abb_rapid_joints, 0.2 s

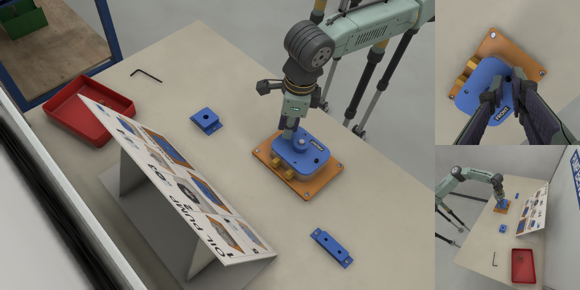R joints -69 109 90 78 -109 -94 -139, 739 278 86, 0 0 -100, -78 -63 0, 13. Torso joints 618. Base. Camera 1191 578 766, -36 -45 -82, -78 63 -1
MoveAbsJ [-69.2,109.4,90.0,78.2,-108.9,-93.8,-138.8], vmax, fine, tool0;
g_MoveTo 13.0;
Set_torso [618.1];
Set_base [0.0,0.0,0.0];

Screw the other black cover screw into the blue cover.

MoveAbsJ [-69.2,108.8,90.3,78.7,-108.4,-93.2,-138.6], vmax, fine, tool0;
g_MoveTo 7.0;
